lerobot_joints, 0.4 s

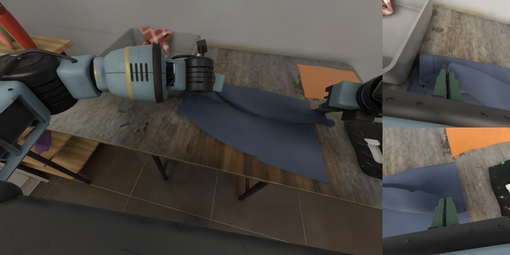R joints 123 65 -80 125 -118 83 -112, 546 -307 884, 56 -7 -83, -13 -99 0, 3. L joints 121 19 -93 95 37 -72 79, 663 18 839, 75 -9 -65, -13 -99 0, 5. Torso joints 285. Base. Head 9 54. Camera 222 11 1175, 58 9 -81, 15 -99 0
{"right_j1.pos": 122.5, "right_j2.pos": 64.9, "right_j3.pos": -80.5, "right_j4.pos": 124.8, "right_j5.pos": -117.7, "right_j6.pos": 83.1, "right_j7.pos": -112.5, "right_grip.pos": 3, "left_j1.pos": 120.7, "left_j2.pos": 18.7, "left_j3.pos": -92.8, "left_j4.pos": 95.5, "left_j5.pos": 37.3, "left_j6.pos": -72.4, "left_j7.pos": 79.3, "left_grip.pos": 4, "t1.pos": 285.1, "forward.pos": 0.0, "left.pos": 0.0, "turn_left.pos": 0.0, "pan.pos": 8.7, "tilt.pos": 54.4}

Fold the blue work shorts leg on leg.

{"right_j1.pos": 121.5, "right_j2.pos": 66.0, "right_j3.pos": -80.8, "right_j4.pos": 127.2, "right_j5.pos": -118.7, "right_j6.pos": 83.0, "right_j7.pos": -111.0, "right_grip.pos": 0, "left_j1.pos": 120.3, "left_j2.pos": 19.0, "left_j3.pos": -93.0, "left_j4.pos": 96.8, "left_j5.pos": 36.3, "left_j6.pos": -73.0, "left_j7.pos": 80.2, "left_grip.pos": 4, "t1.pos": 285.1, "forward.pos": 0.1, "left.pos": 0.0, "turn_left.pos": 0.0, "pan.pos": 8.8, "tilt.pos": 54.4}
